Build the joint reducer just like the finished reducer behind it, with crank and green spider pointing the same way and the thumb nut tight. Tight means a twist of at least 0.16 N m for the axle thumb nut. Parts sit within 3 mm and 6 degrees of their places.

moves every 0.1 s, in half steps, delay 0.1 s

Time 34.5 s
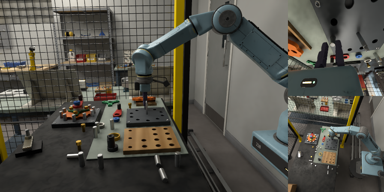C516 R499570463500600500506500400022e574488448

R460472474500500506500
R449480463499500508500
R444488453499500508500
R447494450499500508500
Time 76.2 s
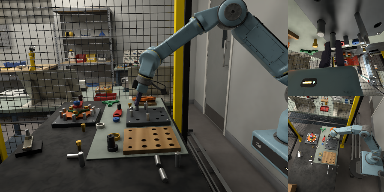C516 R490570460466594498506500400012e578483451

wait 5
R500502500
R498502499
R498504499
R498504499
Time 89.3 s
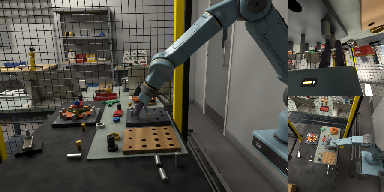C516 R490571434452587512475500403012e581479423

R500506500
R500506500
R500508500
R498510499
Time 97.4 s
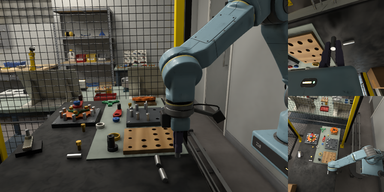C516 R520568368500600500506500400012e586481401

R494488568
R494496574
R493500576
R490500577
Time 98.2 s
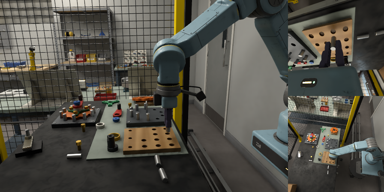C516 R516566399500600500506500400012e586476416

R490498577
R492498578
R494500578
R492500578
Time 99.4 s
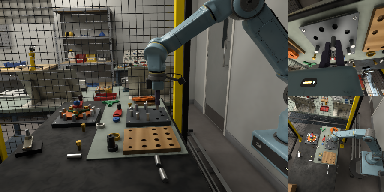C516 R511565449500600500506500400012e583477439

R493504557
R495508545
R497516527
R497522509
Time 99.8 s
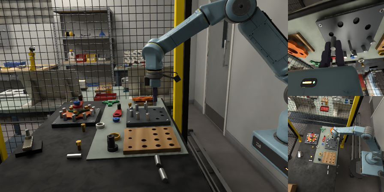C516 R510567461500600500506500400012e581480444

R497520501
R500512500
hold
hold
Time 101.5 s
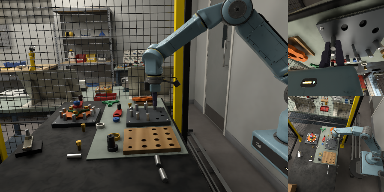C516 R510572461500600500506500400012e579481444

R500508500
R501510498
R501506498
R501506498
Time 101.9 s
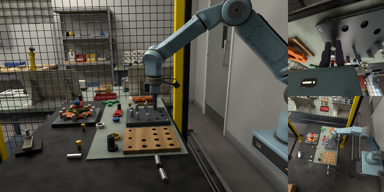C516 R510573461500600501506501400012e579482444

R503506499
R503506499
hold
hold
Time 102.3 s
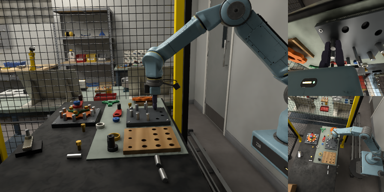C516 R510574461499600501506501400012e578482444

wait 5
R503502499498500499514
R503502499498500499508
R500500500
hold
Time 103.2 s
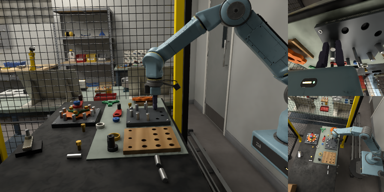C516 R510575461500600500506500400020e578482444

hold
hold
R500496500
R501492498
R499482497
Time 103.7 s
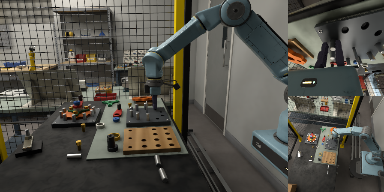C516 R510574461500600500506500400020e579482444

R499472496500498500500
R501464490500496500500
R503460480497490501504
R502470463496482505500
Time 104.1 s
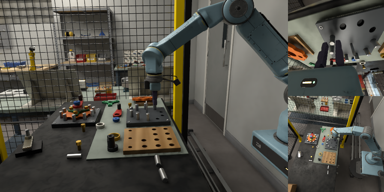C516 R510568459500600500508500400020e582479443

R503484448494474506500
R504492438492468506500
R506496439492468506500
R505494436493468508500
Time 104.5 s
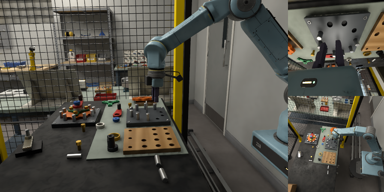C516 R511564448496600494528495404024e585476442

R505492436493468508500
R505494436492468506503
R507496437492468506500
R505496436491468507497
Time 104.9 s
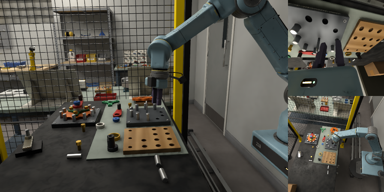C516 R512563434493599487551492414027e588474440

R503496436493468508497
R503500437494468506500
R503504437492468506508
R502506439492468506500
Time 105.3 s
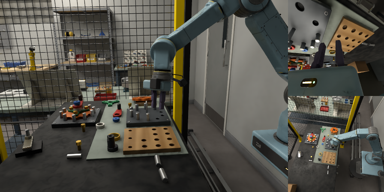C516 R513562420492598480570492430027e588474439

R500506439491468507500
R498506438491468507500
R498510438492468506500
R496514437492468506500
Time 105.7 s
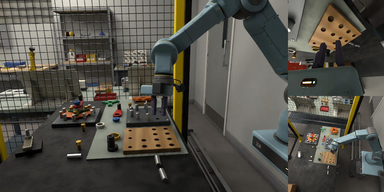C516 R513564407493596472586492449025e585476439

R494514437491470507500
R494514437493468508504
R495514435493468508500
R495516435491468507500
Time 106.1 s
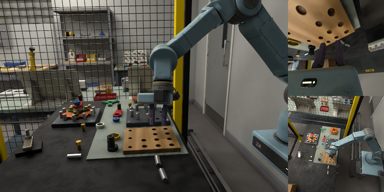C516 R512567393496594466596494472029e579480437

R496516439492468506500
R495518441492470506500
R496518444494472506500
R496526456494478506500
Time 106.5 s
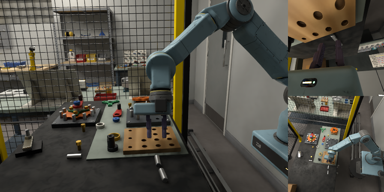C516 R511571380500592460600498495029e573486435

R496536473497484503503
R498538489497492501500
R499532497
R502522501500502500495
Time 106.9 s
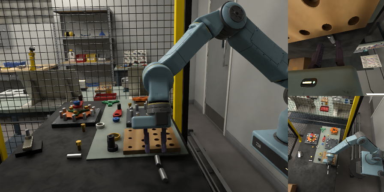C516 R510578374502591458600500506032e568491435

R500514500
R500506500500500500500
R500502500
hold
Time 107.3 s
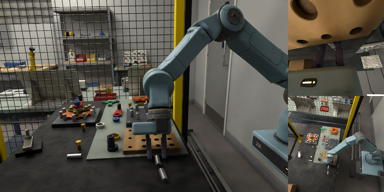C516 R510581375502591458600500505027e568492435

hold
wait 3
R497500501500500500503
R496502501500500500493
R496504501
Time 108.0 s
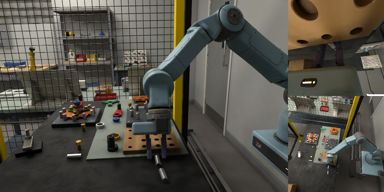C516 R510581375502591458600500505030e567492435

R494504498500500500488
R494504498
hold
hold
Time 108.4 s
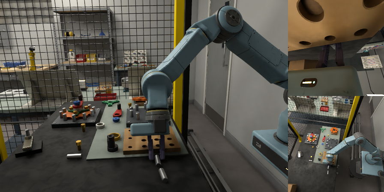C516 R509582374502591458600500505018e567493434

R500500500500500500482
hold
hold
hold
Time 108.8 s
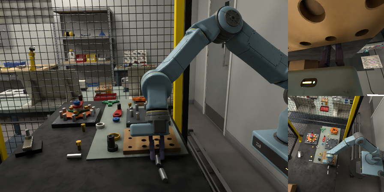C516 R509582374502591458600500505013e567493434

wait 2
R500496500
R500490500
R500480500
R502472501
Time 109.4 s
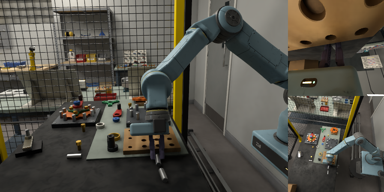C516 R509580374502591458600500505012e567492434

R501464503
R502458507504498501500
R505454516511494506500
R510456527520492509500
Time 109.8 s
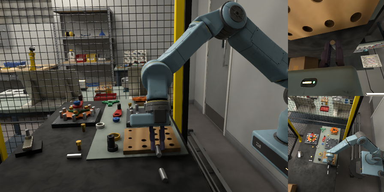C516 R509572376502591460600501506012e572487434

R514466539526490511500
R517478544527488514500
R517482548529488514500
R519482549531486515500
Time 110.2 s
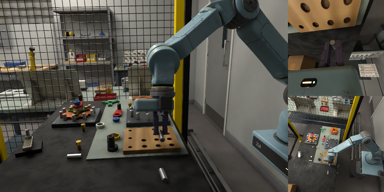C516 R512565384495597477599508515012e580479430

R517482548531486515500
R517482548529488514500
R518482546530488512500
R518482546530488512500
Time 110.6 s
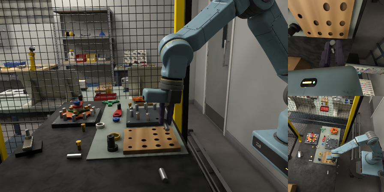C516 R516562395486599498595514526012e589472427

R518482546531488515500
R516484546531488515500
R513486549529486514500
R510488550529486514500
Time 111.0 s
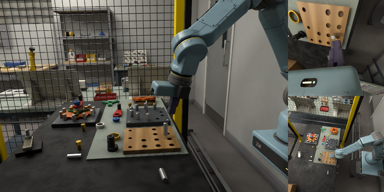C516 R520558405475595518591517539000e598467424

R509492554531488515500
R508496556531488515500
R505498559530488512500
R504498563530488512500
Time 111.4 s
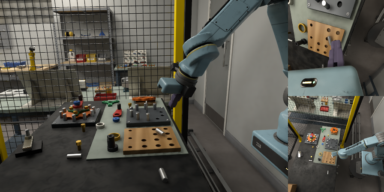C516 R522556417462586535584516551000e603465422

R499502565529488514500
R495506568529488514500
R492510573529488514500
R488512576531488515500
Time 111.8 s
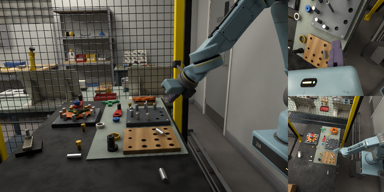C516 R521557431451572549578512562000e604465421

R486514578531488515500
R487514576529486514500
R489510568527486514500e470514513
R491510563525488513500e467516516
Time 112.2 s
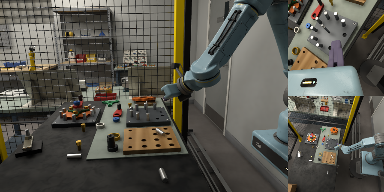C516 R518560448439555557571505571000e598467422

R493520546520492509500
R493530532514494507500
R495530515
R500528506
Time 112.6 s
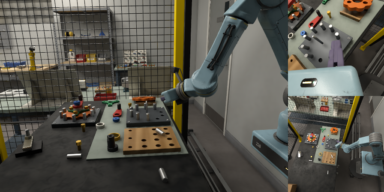C516 R517565457432543560566500575000e590472424

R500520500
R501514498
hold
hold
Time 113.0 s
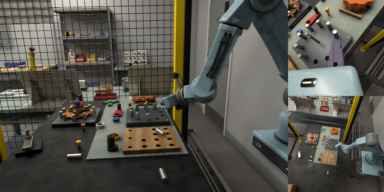C516 R517569457432543560566500575000e588474423

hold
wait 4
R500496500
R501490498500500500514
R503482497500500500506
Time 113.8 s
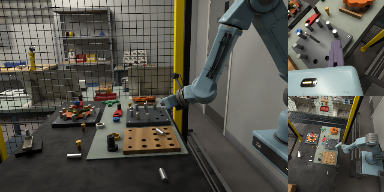C516 R517568457432543560566500575000e589473423

R504476495499500497508
R505474487494502494500
R506476477487504489505
R505484468482504485500
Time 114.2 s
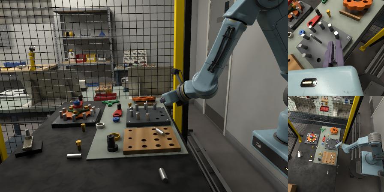C516 R518563455434547559567501574007e595469423

R504488463477506481503
R501490460476506479500
R502490458473506480503
R502492458473506480500e518492517
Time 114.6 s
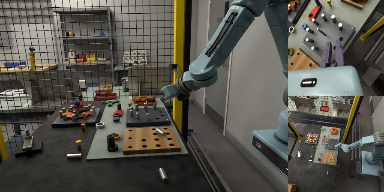C516 R519561447444564552570503571013e601466424

R501492460474506478500
R501494460474506478500
R501496460474506478505
R500498462474506478500
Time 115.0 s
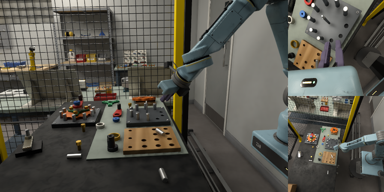C516 R519559438457581540574506567016e602465428

R500500462474506478500
R500504462474506478500
R499508461474506478503
R497508465473506480500
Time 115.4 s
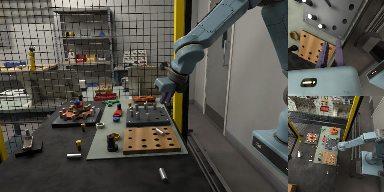C516 R519559429473593525578506563020e599467432

R497508465473508480500
R495510465474506478500
R493514464474506478503
R491516465474506478500
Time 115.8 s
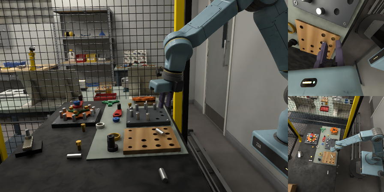C516 R518561422488599506581506558024e592471437

R493518466473506480500
R491520465475506481500
R491520465476506479500
R491520465476506479500
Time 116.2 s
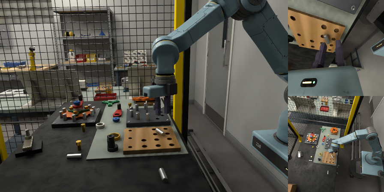C516 R516565414504599487585504553025e583478441

R491522470475506481503
R494526475478506484500
R496532480485504488500
R498534489492502493500
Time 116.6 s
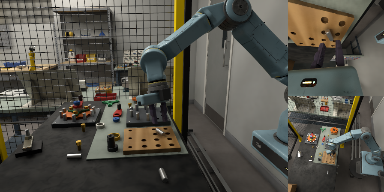C516 R514570408516594471587501549028e575485445

R499532496
R500522500
R501514498
hold
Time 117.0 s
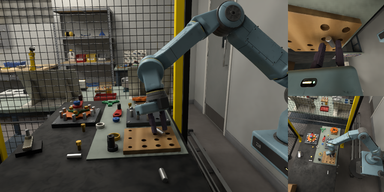C516 R514576407518593469587500549028e572488446

hold
hold
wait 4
R500500500500500500503
R498500499500500500493
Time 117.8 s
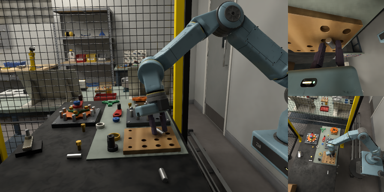C516 R514576406517593469587500549028e572488446

hold
R496502499500500500491
hold
R499502497
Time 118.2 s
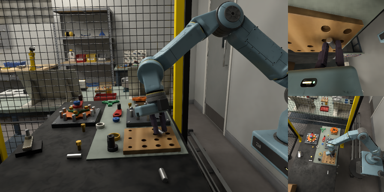C516 R514577406517593469587500549019e572489445

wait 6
R500502500
hold
hold
R500502500
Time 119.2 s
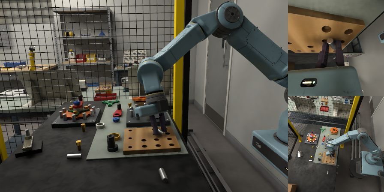C516 R514577406518593469587500549019e572489445

hold
R498502499
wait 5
R500502500
R500500500
hold
R500498500
hold
hold
R499500502500500500481
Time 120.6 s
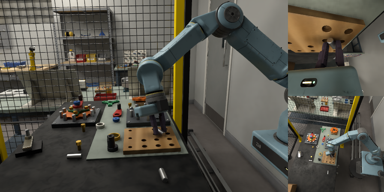C516 R514577406517593469587500549019e572489445

hold
R500500500
hold
hold
